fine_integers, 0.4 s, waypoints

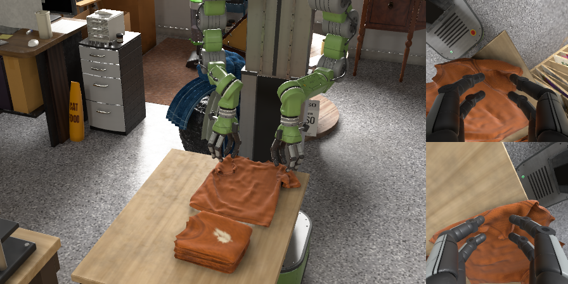R 331 -80 61, 15 -1 -99, -87 47 -14, 42, tips 18 -29 147, 18 29 147, -18 29 147, -18 -29 147. L 316 146 60, 16 5 -99, 61 78 14, 42, tips 18 29 147, 18 -29 147, -18 -29 147, -18 29 147. Base. Camera 1822 387 1024, -82 -28 -50, -33 94 1
33065,-8005,6078,-15447,25888,-1373,4161,1844,-2874,14696,1842,2887,14655,-1842,2882,14700,-1842,-2883,14680,31636,14566,5999,9854,28315,1507,4201,1826,2890,14660,1842,-2911,14650,-1842,-2944,14681,-1842,2879,14689,0,0,0

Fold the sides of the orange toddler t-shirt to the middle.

34523,-7688,6078,-12515,28017,-807,3919,1844,-2761,14696,1842,2715,14654,-1842,2823,14700,-1842,-2823,14680,32466,16500,5946,3609,30356,860,4006,1826,2832,14661,1842,-2845,14651,-1842,-2845,14681,-1842,2764,14689,-4,-3,1
